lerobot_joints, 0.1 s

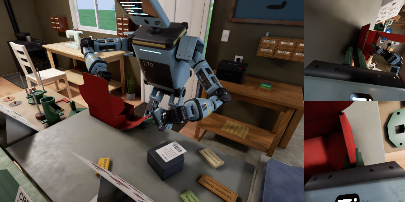R joints 118 35 -118 111 60 -62 -92, 509 -157 828, 35 0 -94, 0 -100 0, 9. L joints 47 51 -29 98 106 -60 18, 500 226 860, 21 -83 -51, 0 -52 85, 13. Torso joints 425. Base. Camera 1112 695 1424, -72 -50 -48, -58 81 2
{"right_j1.pos": 117.6, "right_j2.pos": 34.6, "right_j3.pos": -118.2, "right_j4.pos": 110.9, "right_j5.pos": 59.7, "right_j6.pos": -61.8, "right_j7.pos": -92.3, "right_grip.pos": 8, "left_j1.pos": 47.0, "left_j2.pos": 51.2, "left_j3.pos": -29.2, "left_j4.pos": 97.7, "left_j5.pos": 106.1, "left_j6.pos": -59.9, "left_j7.pos": 17.9, "left_grip.pos": 12, "t1.pos": 425.0, "forward.pos": 0.0, "left.pos": 0.0, "turn_left.pos": 0.0}

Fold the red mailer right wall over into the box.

{"right_j1.pos": 117.5, "right_j2.pos": 34.2, "right_j3.pos": -118.4, "right_j4.pos": 110.3, "right_j5.pos": 60.3, "right_j6.pos": -61.9, "right_j7.pos": -92.8, "right_grip.pos": 0, "left_j1.pos": 47.6, "left_j2.pos": 51.4, "left_j3.pos": -29.5, "left_j4.pos": 98.9, "left_j5.pos": 105.3, "left_j6.pos": -59.7, "left_j7.pos": 19.3, "left_grip.pos": 12, "t1.pos": 424.9, "forward.pos": 0.0, "left.pos": 0.0, "turn_left.pos": 0.0}
